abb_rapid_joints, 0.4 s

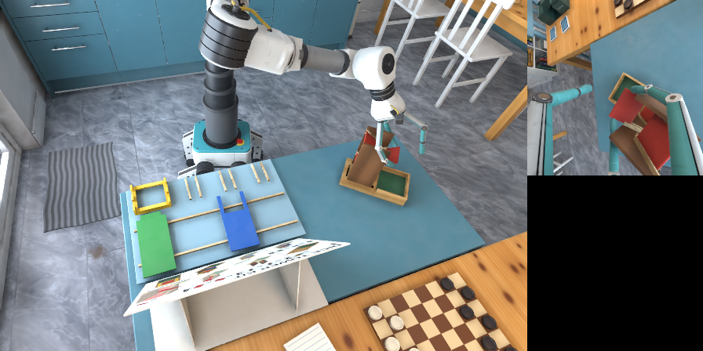R joints 29 102 -42 121 59 -52 -113, 538 -594 913, 49 -23 -84, -75 37 -54, 83, tips 0 -57 200, 40 18 201, -39 19 201. Torso joints 297. Base. Camera 47 -1192 1572, 10 61 -78, 99 -7 7
MoveAbsJ [28.5,102.2,-41.5,121.1,58.9,-51.5,-113.5], vmax, fine, tool0;
g_MoveTo 82.9;
Set_thumb [0.0,-56.8,199.6];
Set_index [39.6,18.4,201.4];
Set_middle [-39.0,18.5,201.4];
Set_torso [297.1];
Set_base [0.0,0.0,0.0];

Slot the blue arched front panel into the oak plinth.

g_MoveTo 109.7;
Set_thumb [0.0,-25.2,200.9];
Set_index [67.5,37.0,199.9];
Set_middle [-68.0,37.8,199.9];
